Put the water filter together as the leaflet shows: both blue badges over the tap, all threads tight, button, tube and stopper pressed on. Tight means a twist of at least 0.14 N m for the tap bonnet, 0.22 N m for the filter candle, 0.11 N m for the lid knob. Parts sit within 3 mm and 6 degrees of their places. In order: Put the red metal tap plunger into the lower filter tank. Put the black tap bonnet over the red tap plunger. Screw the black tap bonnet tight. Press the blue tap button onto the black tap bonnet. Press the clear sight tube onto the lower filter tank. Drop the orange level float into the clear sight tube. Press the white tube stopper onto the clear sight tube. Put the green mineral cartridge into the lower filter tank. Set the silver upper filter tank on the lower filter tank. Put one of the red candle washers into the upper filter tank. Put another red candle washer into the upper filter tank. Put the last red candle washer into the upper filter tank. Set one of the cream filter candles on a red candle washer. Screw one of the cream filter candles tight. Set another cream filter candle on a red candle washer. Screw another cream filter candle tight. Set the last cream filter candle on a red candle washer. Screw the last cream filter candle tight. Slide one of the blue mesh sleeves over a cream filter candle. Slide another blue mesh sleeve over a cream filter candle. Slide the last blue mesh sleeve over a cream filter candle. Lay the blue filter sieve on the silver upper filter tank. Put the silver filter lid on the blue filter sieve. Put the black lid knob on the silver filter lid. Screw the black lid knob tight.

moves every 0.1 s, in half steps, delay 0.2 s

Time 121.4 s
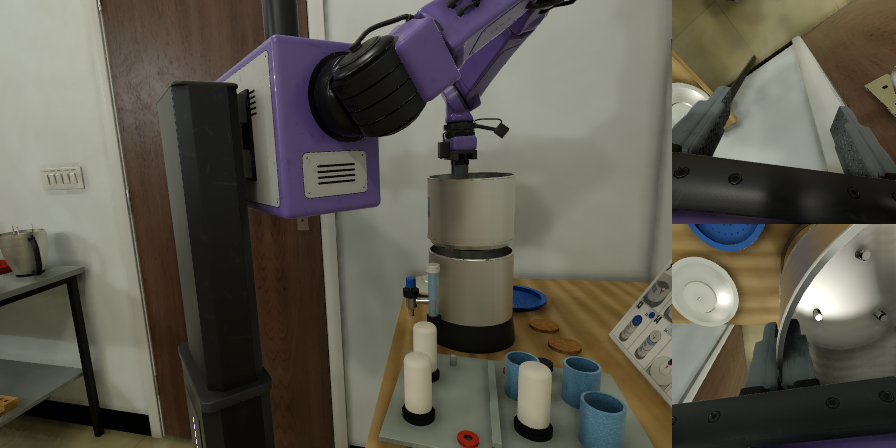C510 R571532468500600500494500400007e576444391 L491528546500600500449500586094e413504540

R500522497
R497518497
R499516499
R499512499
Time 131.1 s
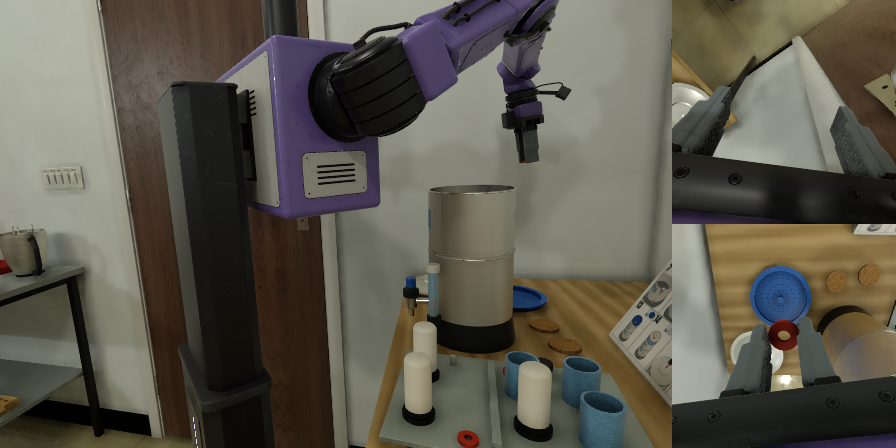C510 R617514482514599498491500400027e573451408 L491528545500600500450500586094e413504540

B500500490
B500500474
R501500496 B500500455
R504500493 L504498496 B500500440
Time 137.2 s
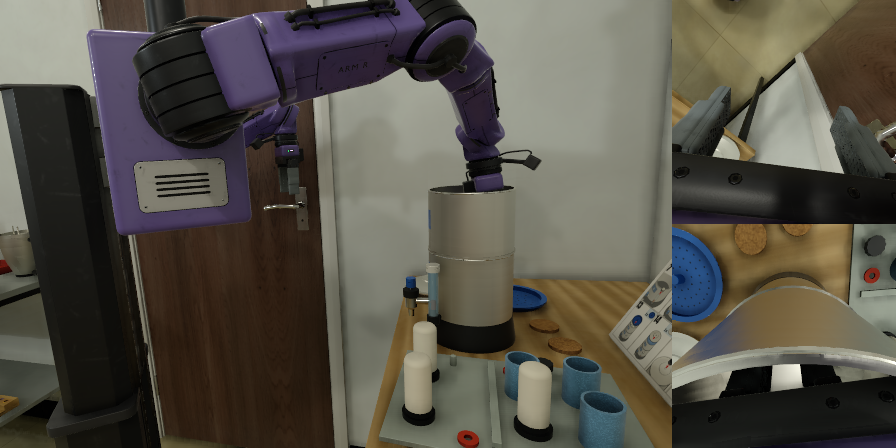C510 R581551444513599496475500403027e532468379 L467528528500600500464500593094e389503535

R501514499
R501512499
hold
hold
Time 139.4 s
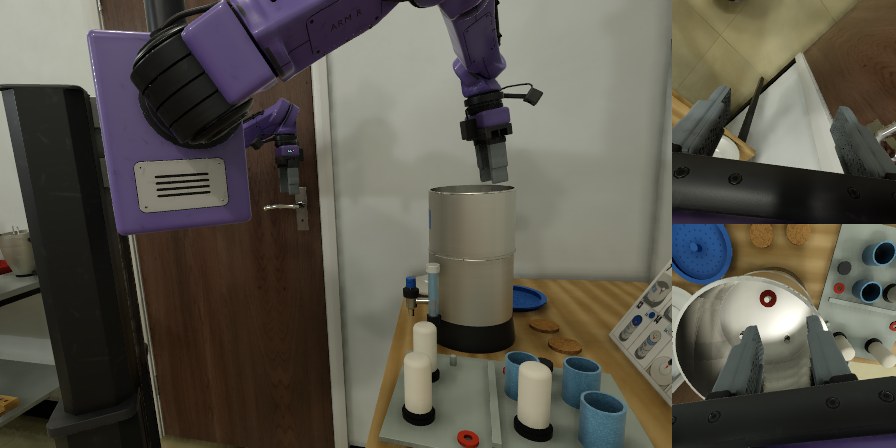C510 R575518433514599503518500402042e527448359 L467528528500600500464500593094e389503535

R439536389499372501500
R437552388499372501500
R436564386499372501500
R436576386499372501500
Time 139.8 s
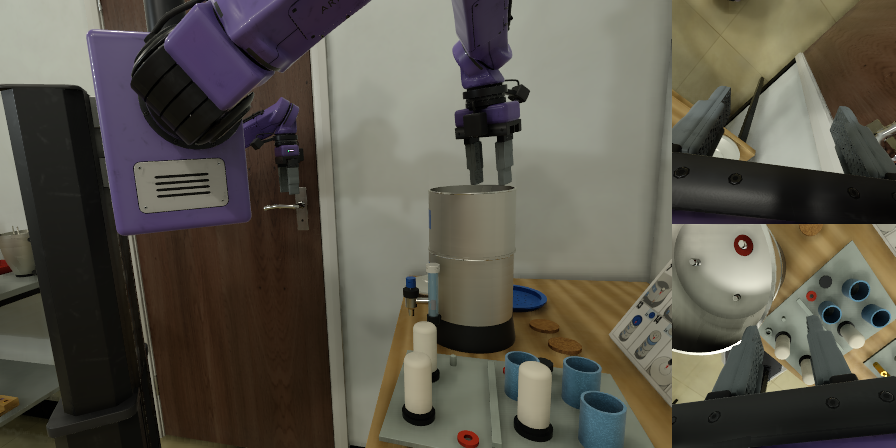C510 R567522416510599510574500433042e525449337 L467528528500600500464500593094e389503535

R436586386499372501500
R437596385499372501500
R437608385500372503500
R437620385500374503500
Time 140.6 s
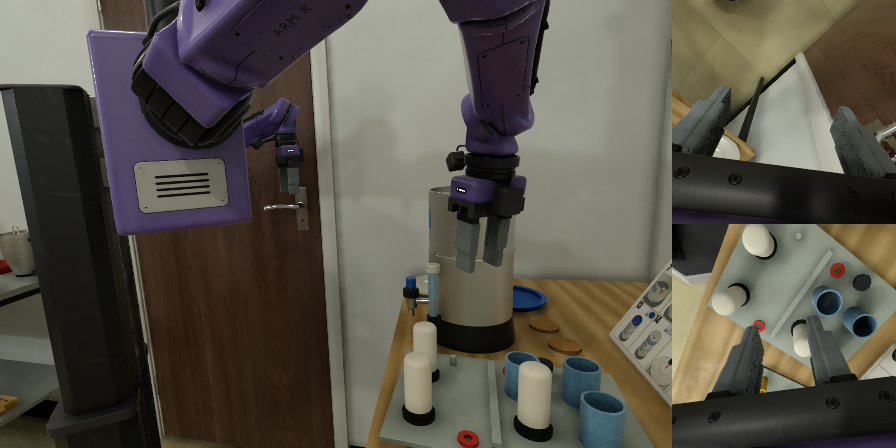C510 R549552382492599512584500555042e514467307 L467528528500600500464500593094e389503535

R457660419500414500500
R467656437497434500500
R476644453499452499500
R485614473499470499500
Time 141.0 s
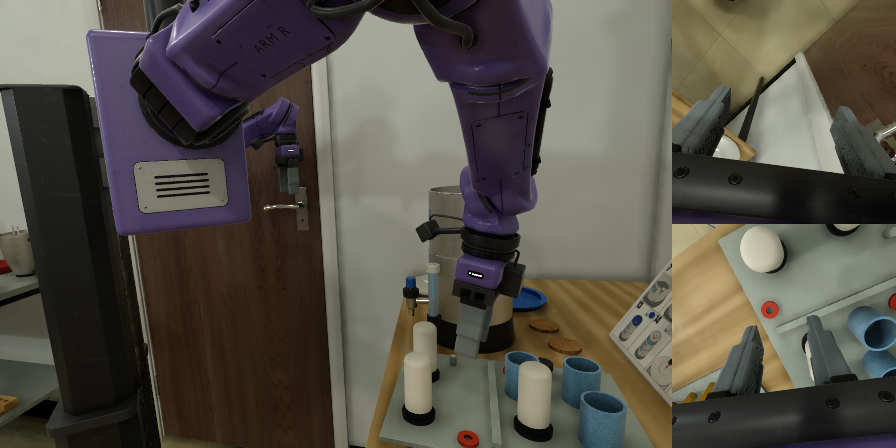C510 R542576369487599507548500588042e514474305 L467528528500600500464500593094e389503535

R492582486
R496546496
R499522499
hold
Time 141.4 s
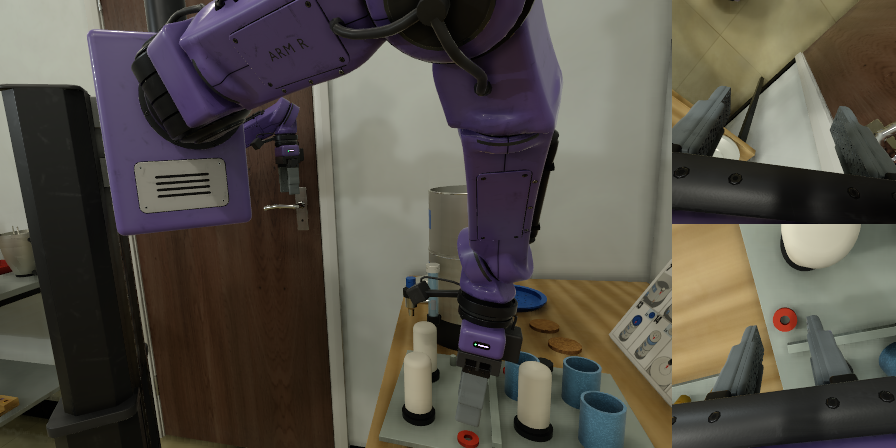C510 R540591365487599505536500593042e519477310 L467528528500600500464500593094e389503535

hold
hold
R500520500
R501540501501500501500
R501552501
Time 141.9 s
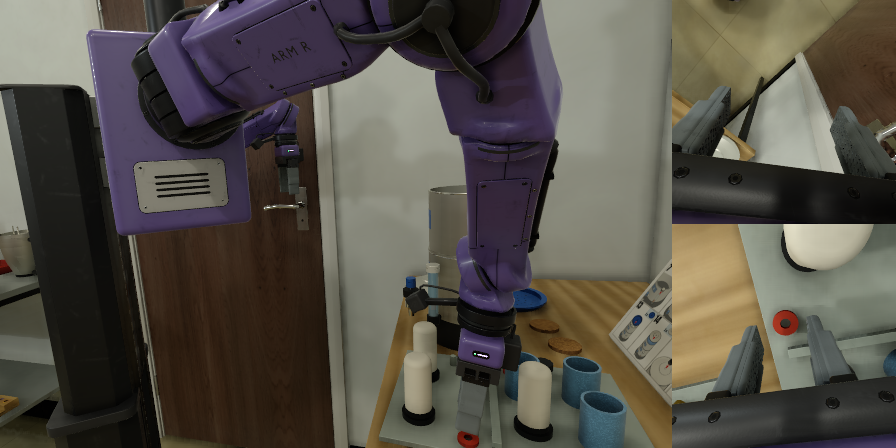C510 R540592365487599505536500593042e520478311 L467528528500600500464500593094e389503535

R501548501
R501532501
R500518500
hold
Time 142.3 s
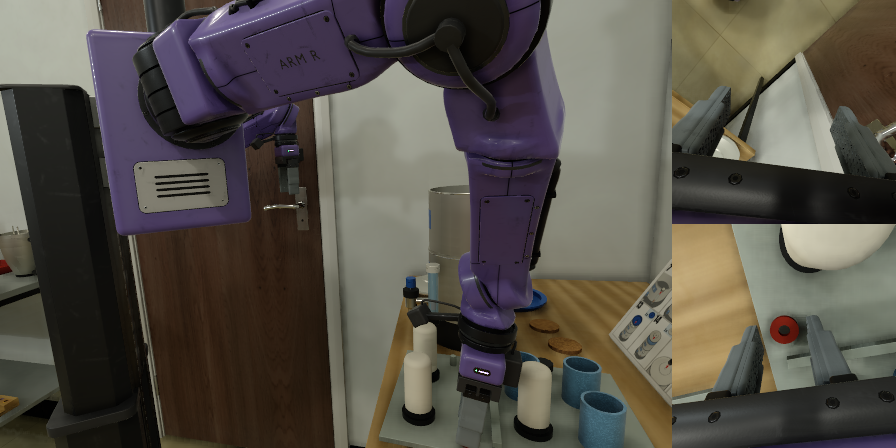C510 R540599365486599505536500593042e523481314 L467528528500600500464500593094e389503535

hold
hold
R500500500500500500483
hold
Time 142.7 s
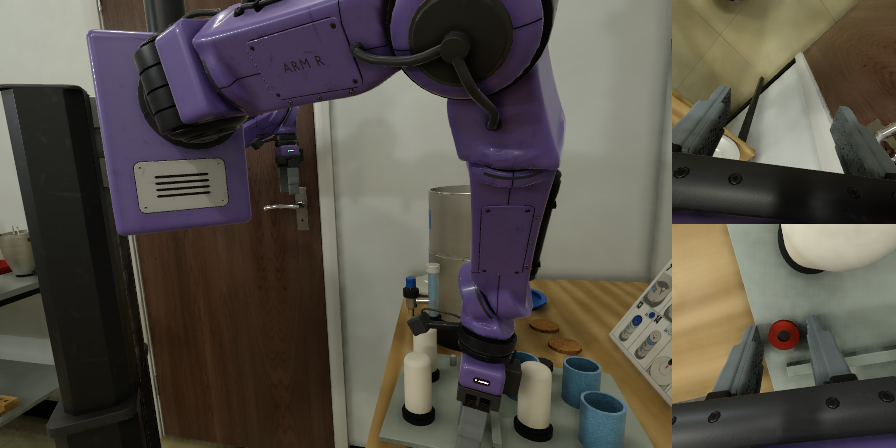C510 R540601365487599505536500593042e523482315 L467528528500600500464500593094e389503535

hold
R500500500
hold
hold
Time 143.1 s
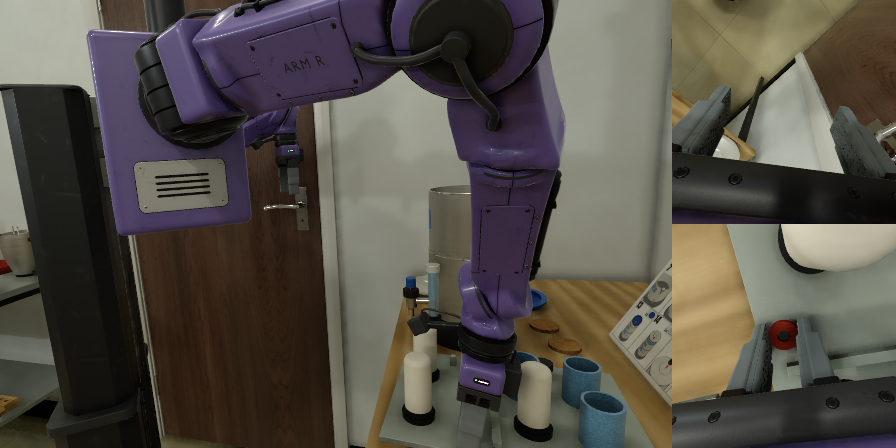C510 R540601365486599505536500593026e523482315 L467528528500600500464500593094e389503535

R501470499
R501436501
R503390509500502500500
R503358517500506500500
R507336533500510500500
R511328548500514500500
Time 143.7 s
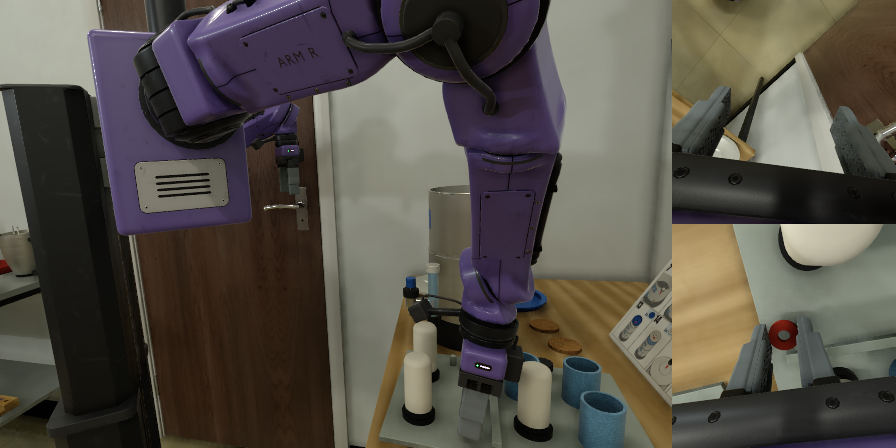C510 R541591366487599505537500593026e518476309 L467528528500600500464500593094e389503535

R518328567499518501500
R522334582499522501500
R526342598499528501500
R529348612499532501500
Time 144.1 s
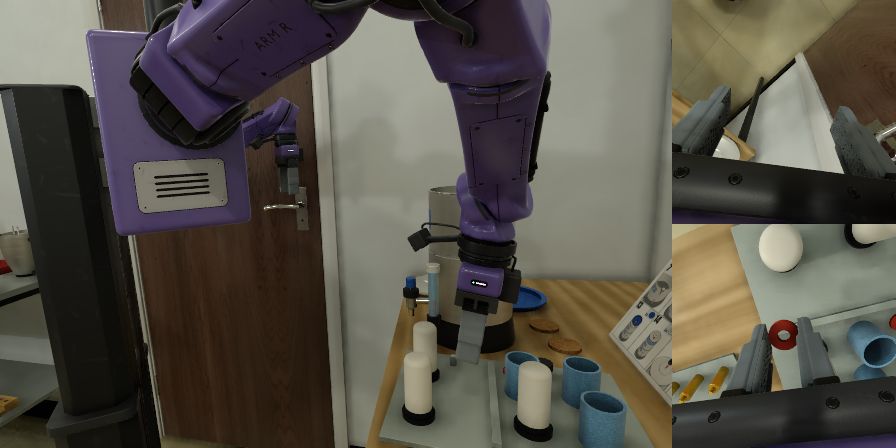C510 R543566373488599507543499590026e514468306 L467528528500600500464500593094e389503535

R531358623499536501500
R536366633500538503500
R538378642501540501500
R541388650501542501500
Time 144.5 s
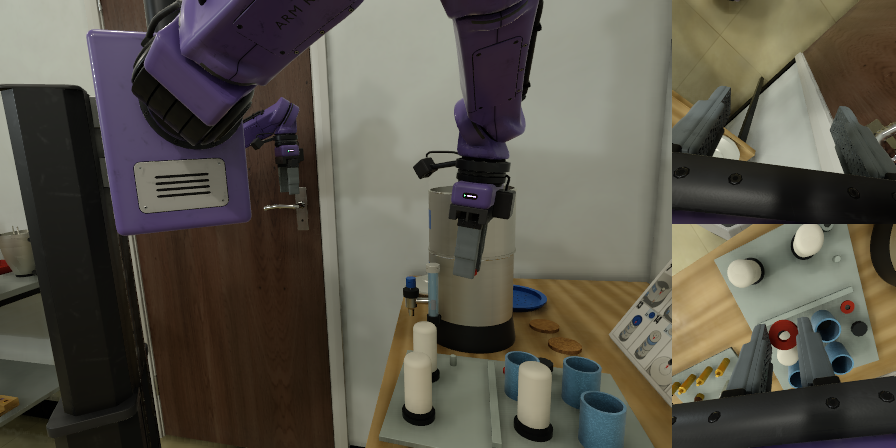C510 R547543389489599508558500582026e519458317 L467528528500600500464500593094e389503535

R542398657503544500500
R544406662503546500500
R545418666503546500500
R548428672501548499500
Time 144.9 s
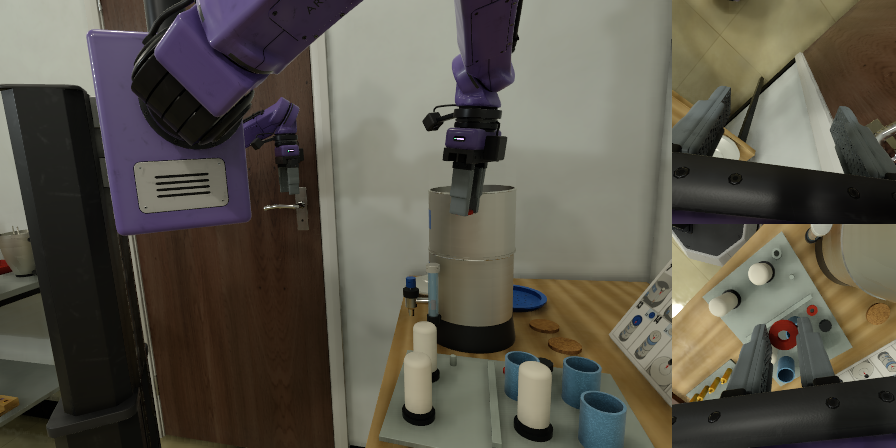C510 R553526411491599510574501567026e524450335 L467528528500600500464500593094e389503535

R549446676501550499500
R549464676501550499500
R544496662501546499500
R538526636501538499500
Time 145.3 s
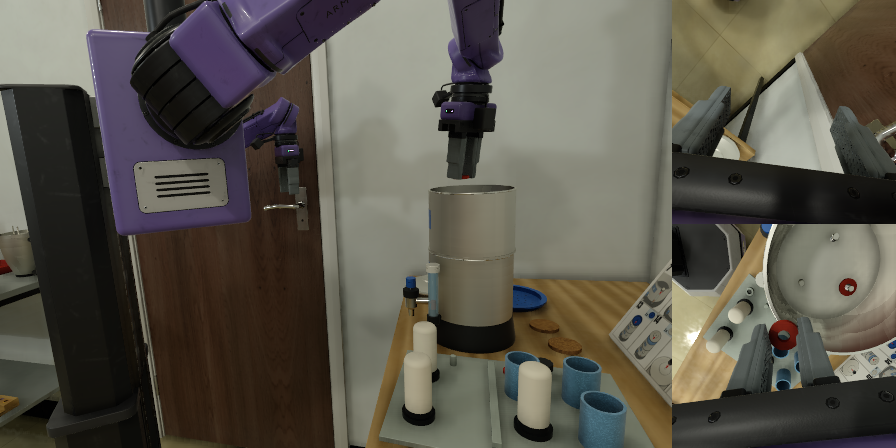C510 R561515437493599512589501546026e527448359 L467528528500600500464500593094e389503535

R526548592501526499500
R517556551503516497500
R508544520
R504528504
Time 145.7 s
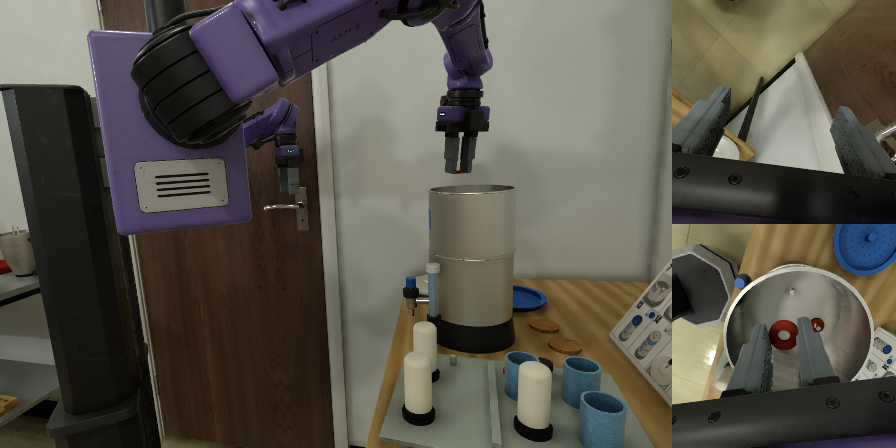C510 R566518457495599512596501528026e528454378 L467528528500600500464500593094e389503535

R501512499
hold
hold
hold
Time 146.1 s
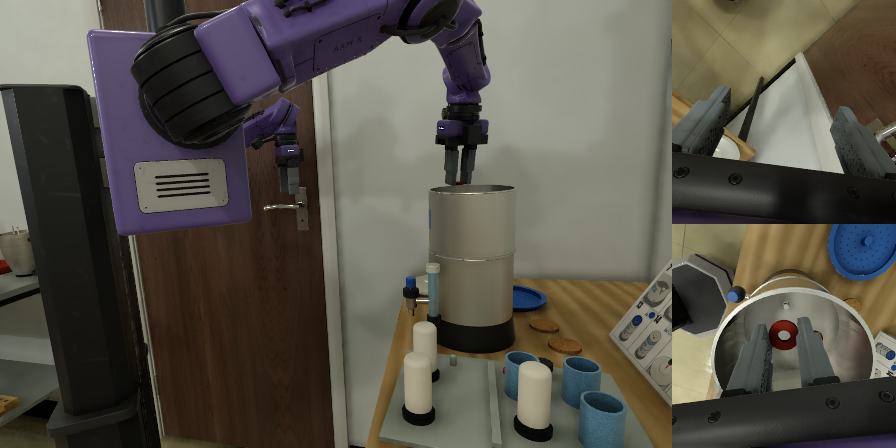C510 R566523458497599514597500526026e528456378 L467528528500600500464500593094e389503535

R501514499
R501528499
R501550499
R501566499
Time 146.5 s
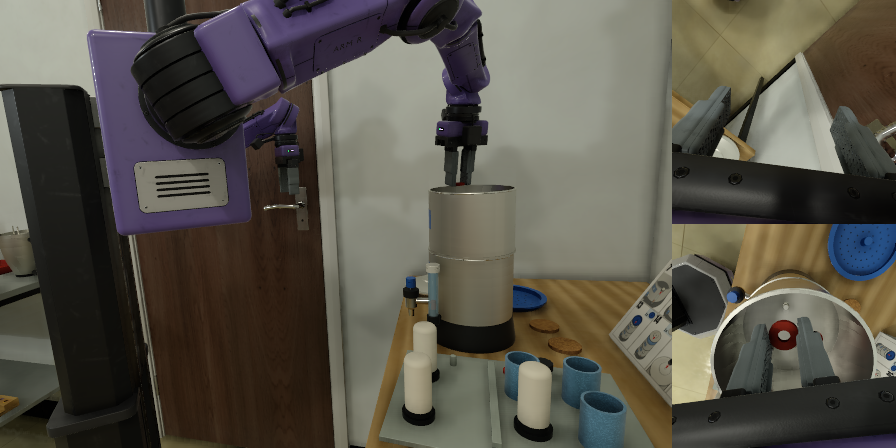C510 R566523458497599514596500526026e529457378 L467528528500600500464500593094e389503535

R501580499
R500590500e511538509
R500592500e510540510
R500592500e508540511
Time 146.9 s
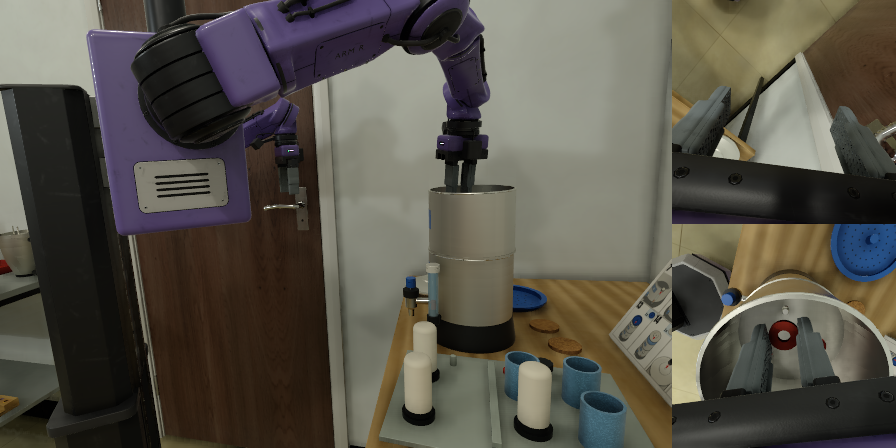C510 R567533458497599513596500526026e530462378 L467528528500600500464500593094e389503535

R500576500
R500558500
R500540500
R499530499
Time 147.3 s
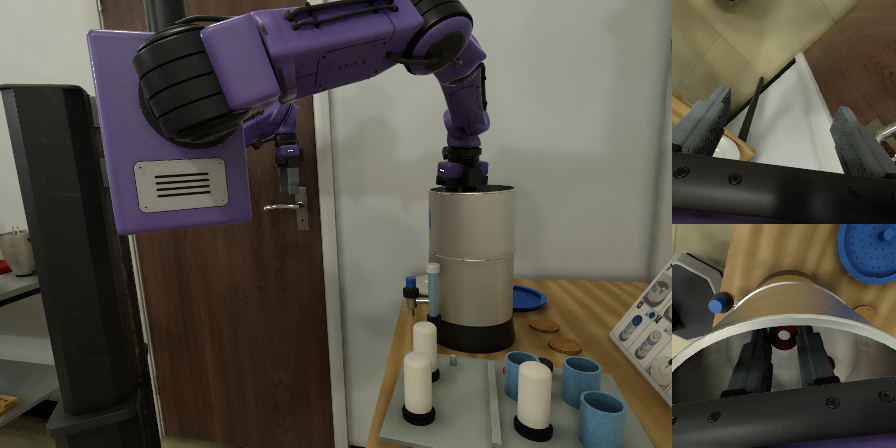C510 R567547458497599513596500526026e531467380 L467528528500600500464500593094e389503535

R499524499
R499522499
R500522500
R500520500
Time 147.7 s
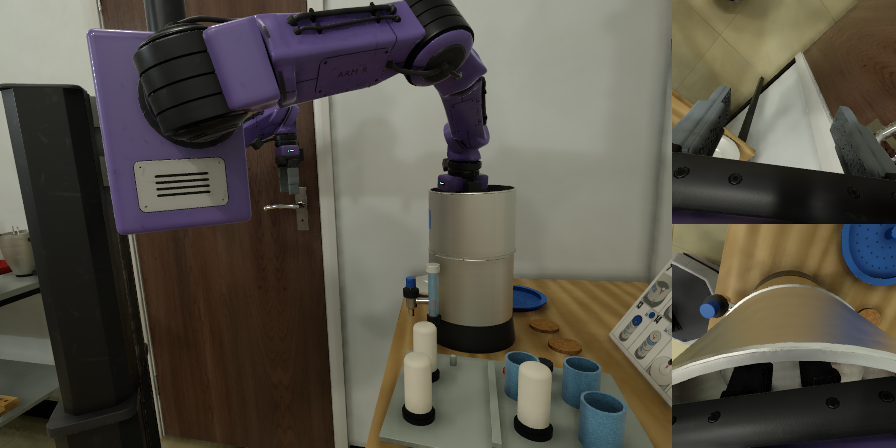C510 R567551458497599514597500526026e532469380 L467528528500600500464500593094e389503535

hold
hold
R500502500
hold
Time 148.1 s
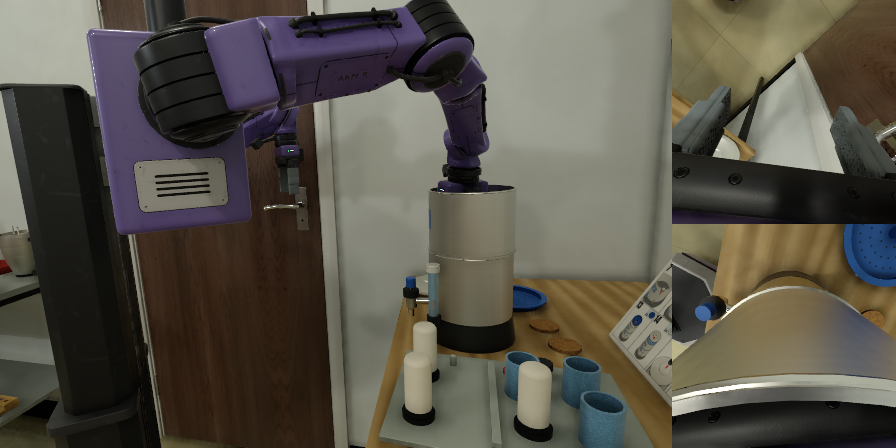C510 R567554458497599514596500526026e532471381 L467528528500600500464500593094e389503535

hold
hold
R500500500500500500509
hold
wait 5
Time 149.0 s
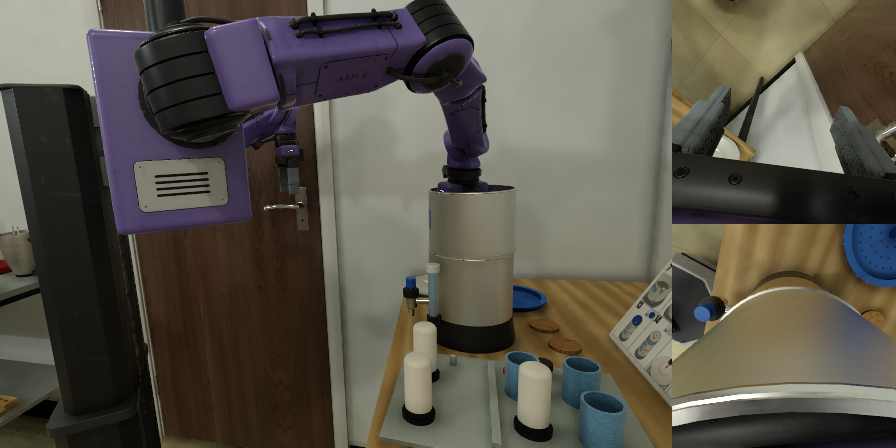C510 R567554458497599514596500526029e532471381 L467528528500600500464500593094e389503535

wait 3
R499470499
R500438494500496500500
R503394475500480500500
R506368449497458500500
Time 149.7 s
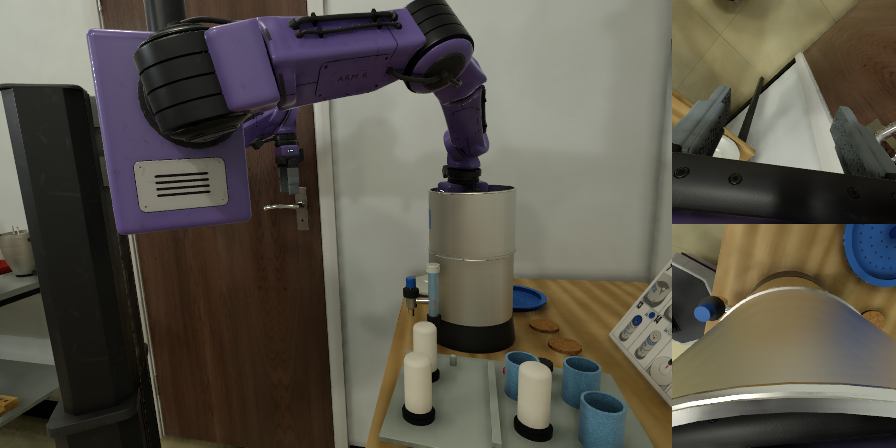C510 R567553458497599514596500526035e532469380 L467528528500600500464500593094e389503535

R511356417497432500500
R514358391496412499505
R515374370496394499500
R518392356494382497497
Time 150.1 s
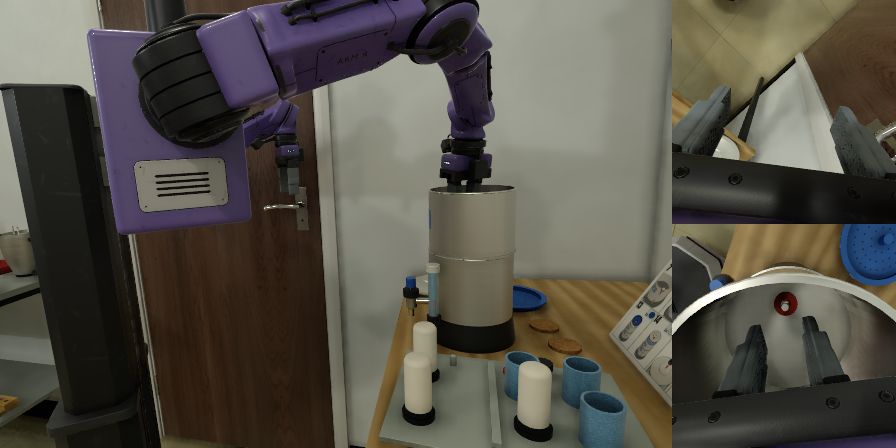C510 R568534451495599512589499546035e531458371 L467528528500600500464500593094e389503535

R518424347494376497500
R520458346494374497500e481466404
R520510349494376497500
R521560359497384497500
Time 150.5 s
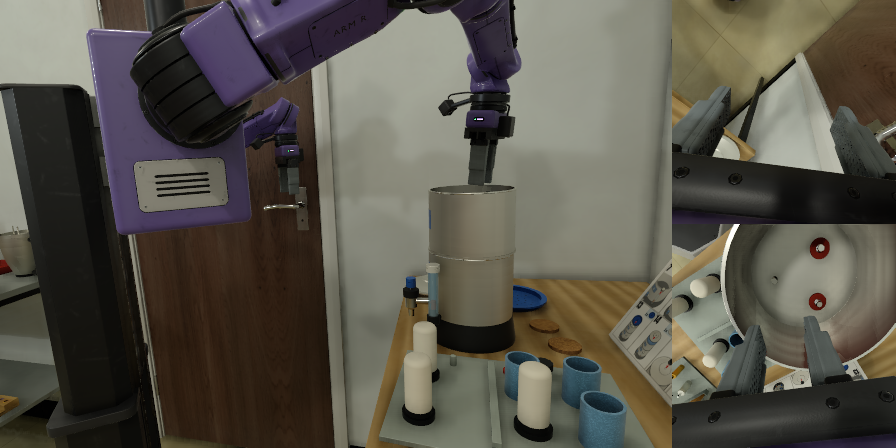C510 R571518430492600506547499588037e529451355 L467528528500600500464500593094e389503535

R518612381497404497500
R514650411499426499500
R508674442499452499500
R505684468499472499500
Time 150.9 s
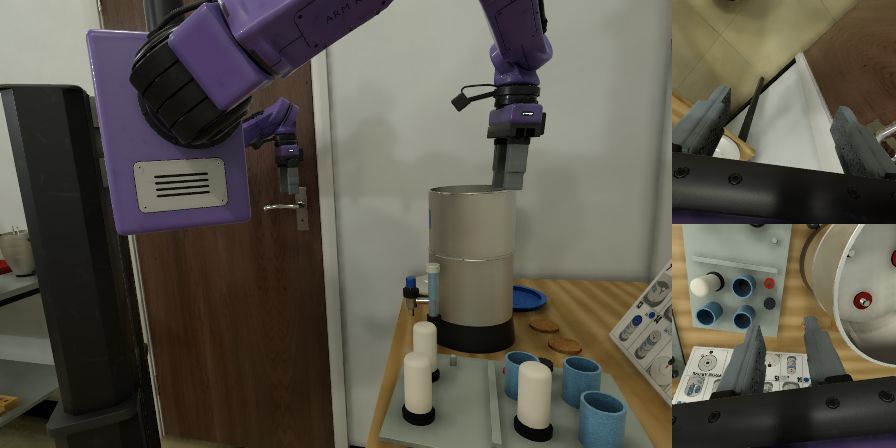C510 R574527409492600500491499600037e529454343 L467528528500600500464500593094e389503535

R500688483
R499688493
R499680499
R500668500
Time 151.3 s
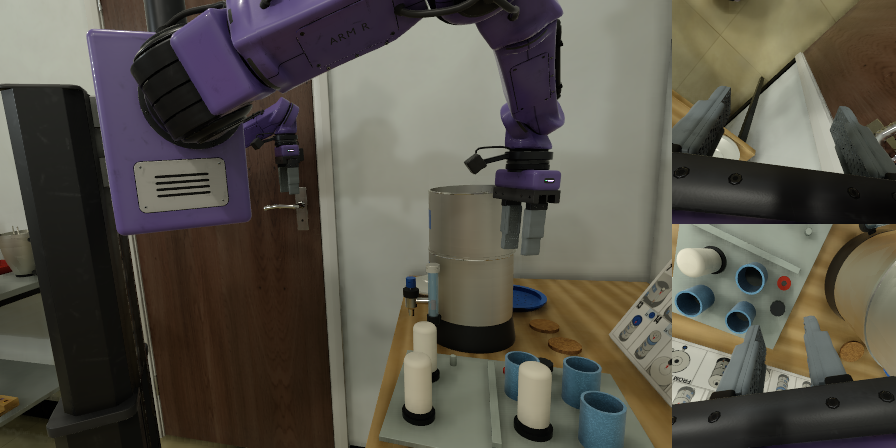C510 R574554404493600498475500597037e534467344 L467528528500600500464500593094e389503535

R500636500
R499602501
R499562501
hold
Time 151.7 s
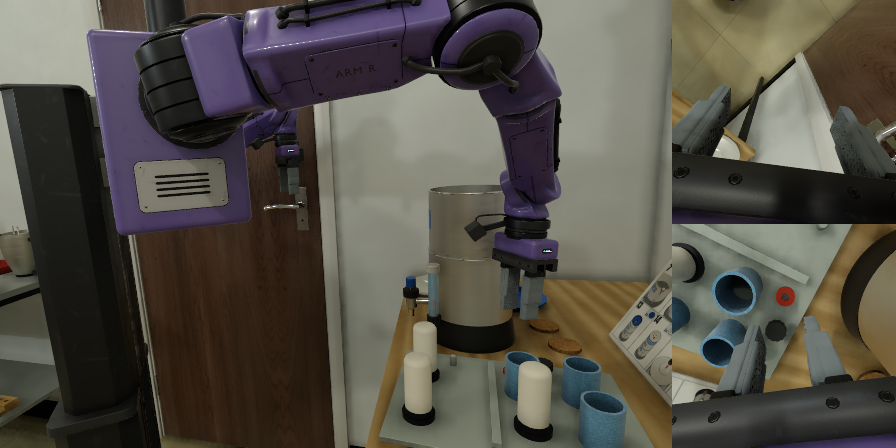C510 R574579403493600498474500597037e536479349 L467528528500600500464500593094e389503535

R500512500
hold
hold
hold
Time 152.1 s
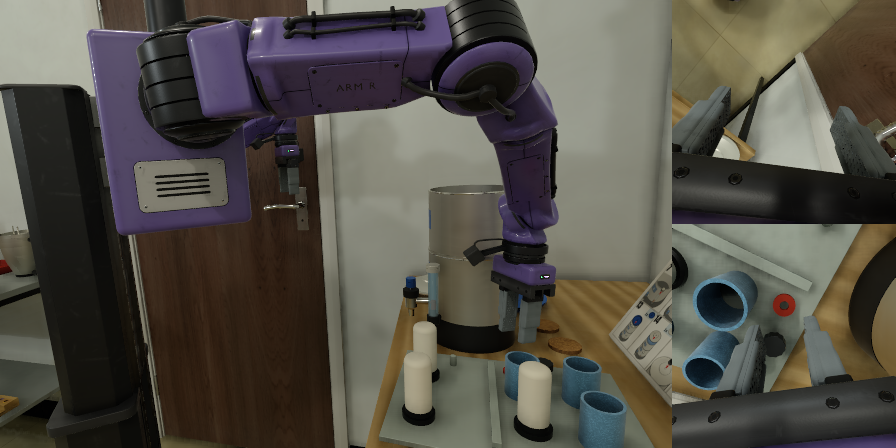C510 R574584404493600498474500597037e536482350 L467528528500600500464500593094e389503535

R500524500
R500550500
R499574501
R501582501
R500574503
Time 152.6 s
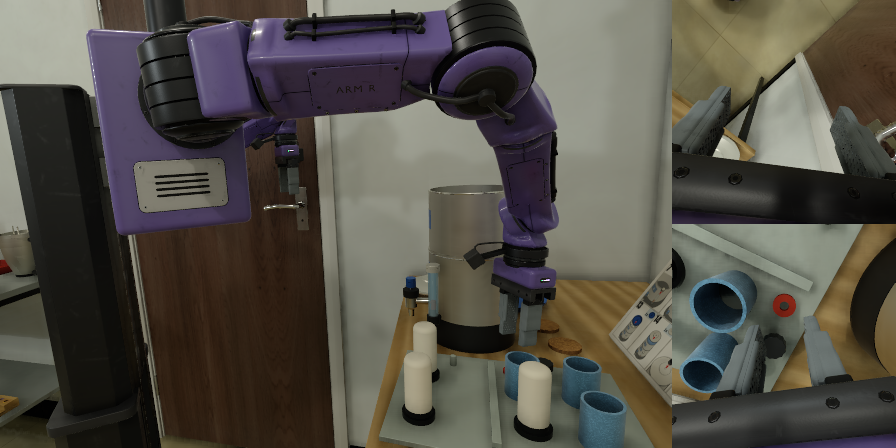C510 R574588404493600498475500597037e537485351 L467528528500600500464500593094e389503535

R500560500
R500538500
hold
hold
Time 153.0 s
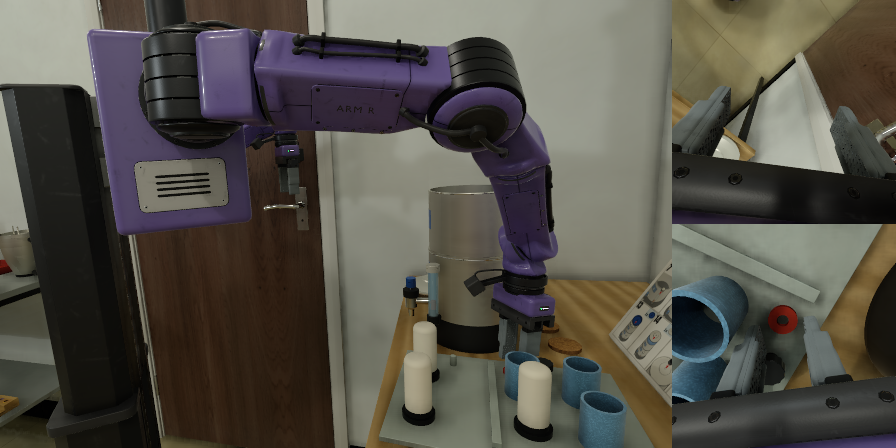C510 R574599404493600498475500597037e536493355 L467528528500600500464500593094e389503535

hold
hold
R499500501500500500488
hold
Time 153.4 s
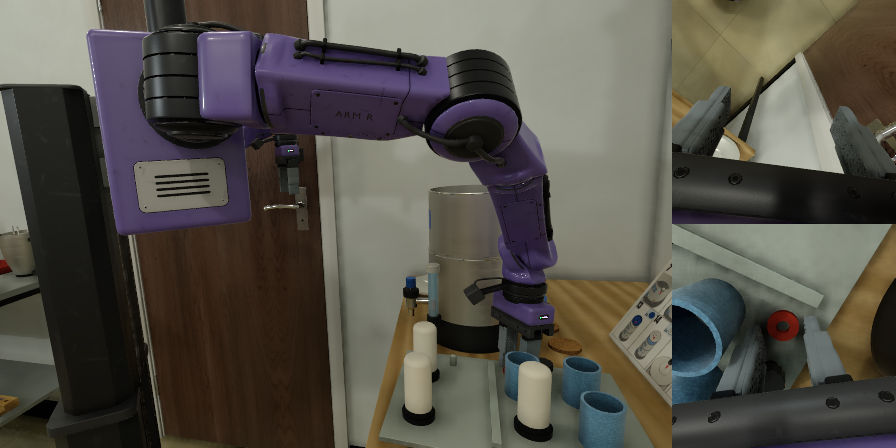C510 R574601404493600498475500597037e536493355 L467528528500600500464500593094e389503535

hold
hold
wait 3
Re496514484
Re495528477
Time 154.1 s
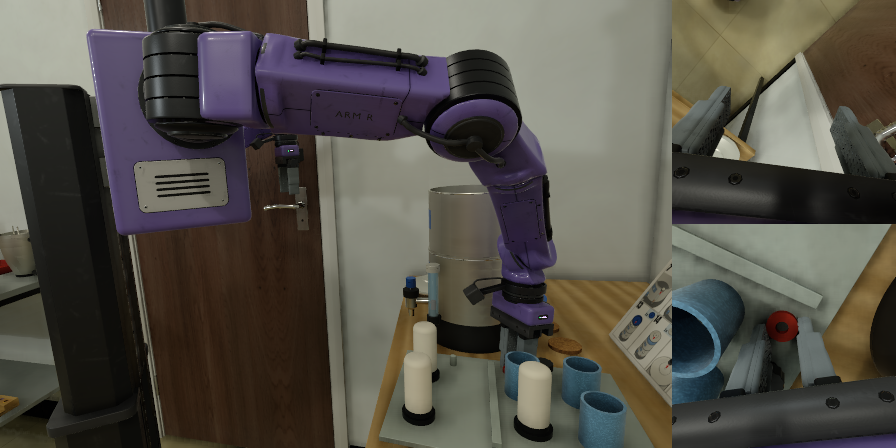C510 R574601404493600498475500597027e536493355 L467528528500600500464500593094e389503535

Re490540467
Re488546467
Re486548469
hold
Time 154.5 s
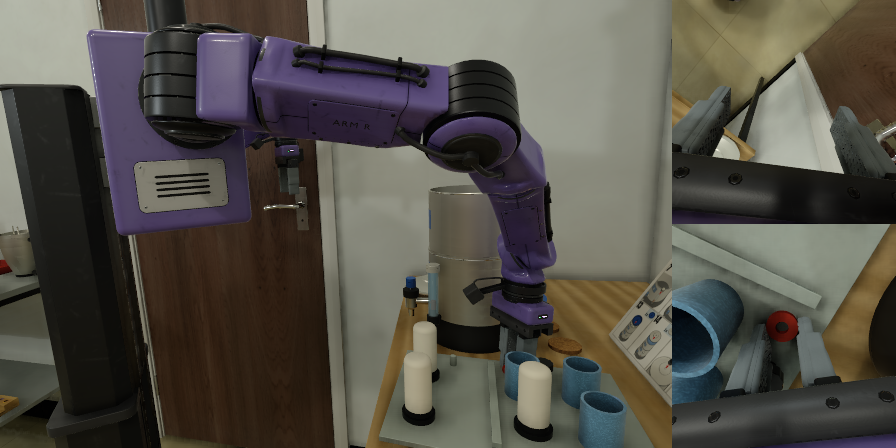C510 R574601404493600498474500597027e535498351 L467528528500600500464500593094e389503535

hold
R501500499
hold
hold
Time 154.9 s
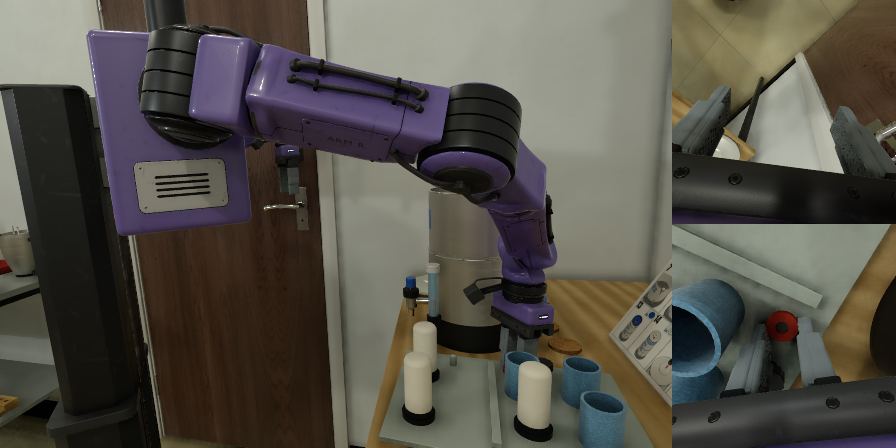C510 R574601404493600498475500597027e534502349 L467528528500600500464500593094e389503535

R500470500
R499436499
R500386500e506440460
R499352499e505424453
R500326500e499416448
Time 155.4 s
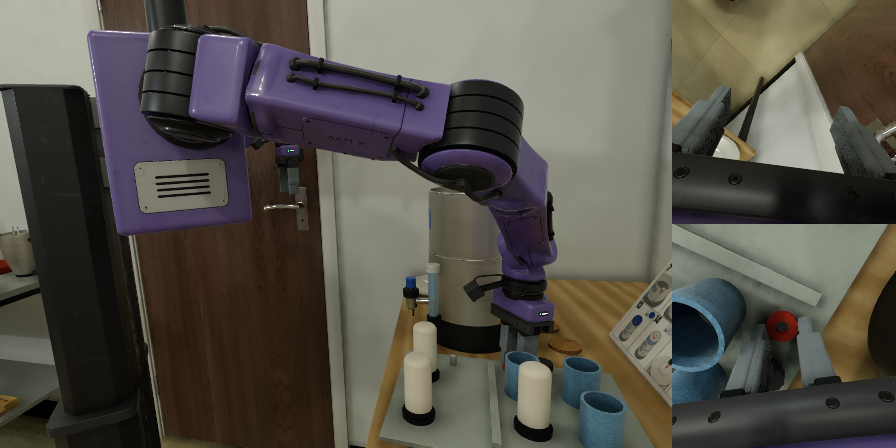C510 R574596404493600498475500597027e535498346 L467528528500600500464500593094e389503535

R500314500e498410455
R499308501500502500500
R497308503499508501500
R494316508499536501500
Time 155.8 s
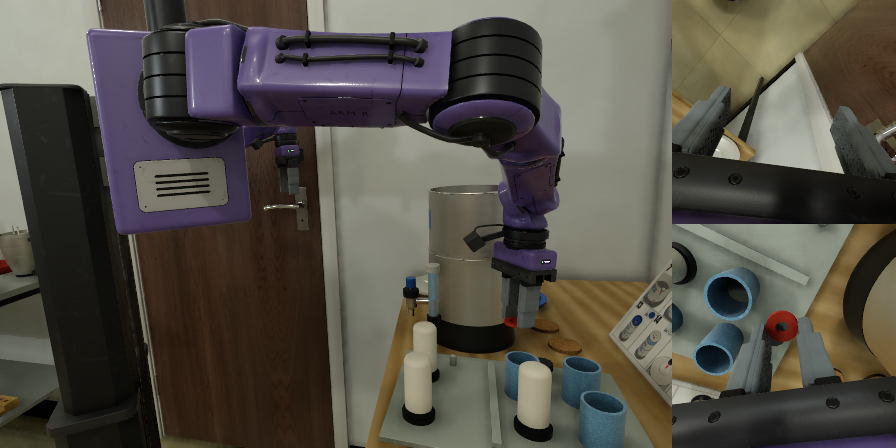C510 R575571404494600499475500597027e534485338 L467528528500600500464500593094e389503535

R493328515500566503500
R490354524500596503500
R490380530500614503500
R491408531500624503500
